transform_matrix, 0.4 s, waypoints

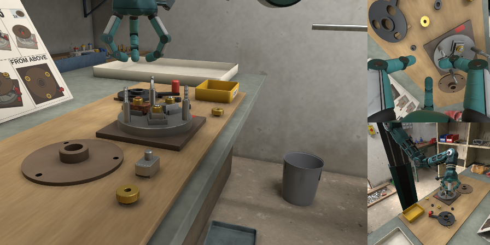R 515 218 138, 0 0 -100, -77 64 0, 49, tips 0 -39 146, 27 15 137, -25 15 137. Base. Camera 21 681 237, 58 -74 -34, -78 -62 2
matrix: -0.644 -0.765 0.004 0.515 -0.765 0.644 -0.001 0.218 -0.002 -0.003 -1.000 0.138; gripper: 0.049; thumb: 0.000 -0.039 0.146; index: 0.027 0.015 0.137; middle: -0.025 0.015 0.137
base: 0.000 0.000 0.000

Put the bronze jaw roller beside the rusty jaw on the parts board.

matrix: -0.642 -0.767 -0.005 0.471 -0.767 0.642 -0.002 0.260 0.005 0.003 -1.000 0.126; gripper: 0.033; thumb: 0.000 -0.026 0.137; index: 0.021 0.012 0.137; middle: -0.021 0.012 0.137
